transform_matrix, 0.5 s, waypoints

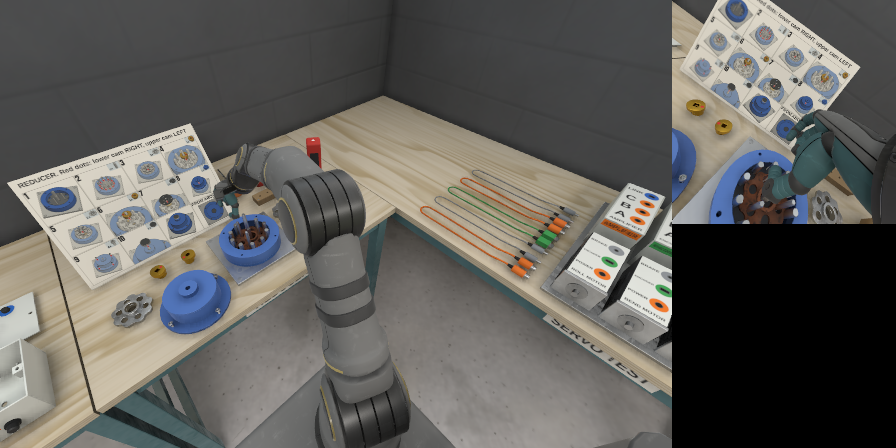R 600 -54 151, 0 25 -97, 100 2 1, 26, tips 13 13 90, 13 66 91, 5 37 62. Base. Camera 0 104 669, 52 -47 -71, -67 -75 0
matrix: -0.021 1.000 0.003 0.600 0.969 0.019 0.248 -0.054 0.248 0.008 -0.969 0.151; gripper: 0.026; thumb: 0.013 0.013 0.090; index: 0.013 0.066 0.091; middle: 0.005 0.037 0.062
base: 0.000 0.000 0.000

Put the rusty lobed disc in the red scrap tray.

matrix: 0.053 0.998 0.016 0.590 0.969 -0.055 0.242 -0.091 0.242 0.003 -0.970 0.168; thumb: 0.013 0.012 0.090
